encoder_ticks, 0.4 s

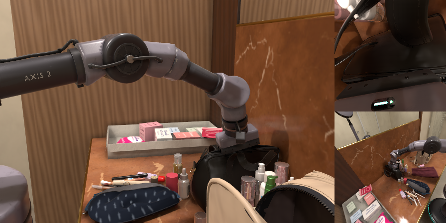R joints -18 72 42 -9 57 -90, 705 237 63, 25 17 -96, -97 4 -24, 33. Torso joints 120. Camera 325 -524 443, 19 95 -23, 98 -20 0
1848,2872,2529,1948,2698,1024,33,120

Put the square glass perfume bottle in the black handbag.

1851,2851,2545,1953,2696,1021,40,120
